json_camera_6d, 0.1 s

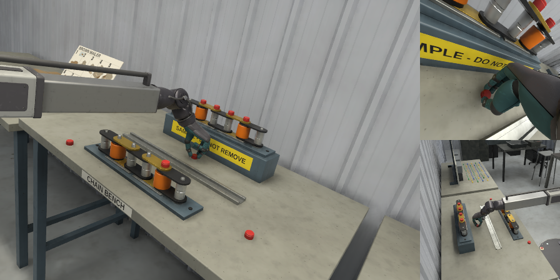R -55 52 1106, -21 91 35, 95 11 30, 15, tips 16 31 122, 23 61 123, 6 61 123, -9 30 73, -17 31 63. Base. Camera 1311, 21 -91 -35
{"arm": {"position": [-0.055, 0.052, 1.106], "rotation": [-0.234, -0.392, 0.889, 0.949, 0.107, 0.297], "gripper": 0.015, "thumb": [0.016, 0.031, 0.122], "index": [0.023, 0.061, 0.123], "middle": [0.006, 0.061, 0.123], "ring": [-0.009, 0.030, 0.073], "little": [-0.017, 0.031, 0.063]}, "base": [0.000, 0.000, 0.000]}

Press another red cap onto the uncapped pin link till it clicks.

{"arm": {"position": [-0.071, 0.035, 1.078], "rotation": [-0.286, -0.397, 0.872, 0.935, 0.084, 0.345], "gripper": 0.001, "thumb": [0.016, 0.048, 0.116], "index": [0.022, 0.054, 0.121], "middle": [0.006, 0.052, 0.119], "ring": [-0.009, 0.029, 0.069], "little": [-0.016, 0.030, 0.059]}, "base": [0.000, 0.000, 0.000]}
